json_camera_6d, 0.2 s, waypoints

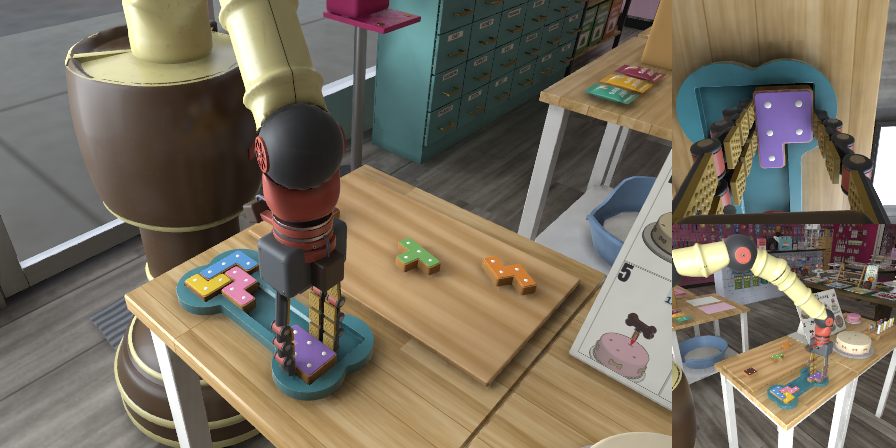R -37 151 700, -1 81 58, -69 42 -60, 50. Camera 569, 1 -81 -58
{"arm": {"position": [-0.037, 0.151, 0.700], "rotation": [0.728, 0.407, -0.551, -0.685, 0.417, -0.597], "gripper": 0.050}}

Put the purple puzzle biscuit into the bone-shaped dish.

{"arm": {"position": [-0.037, 0.153, 0.700], "rotation": [0.728, 0.407, -0.551, -0.685, 0.418, -0.597], "gripper": 0.044}}
